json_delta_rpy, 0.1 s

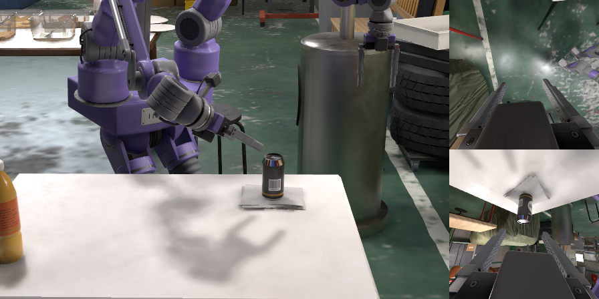R 560 -228 870, 5 82 -57, -100 6 0, 80. L 498 359 881, 0 0 -100, -70 -72 0, 80. Camera 1582 -1236 1387, -69 64 -35, 68 73 -1

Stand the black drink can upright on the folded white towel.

{"done": true}
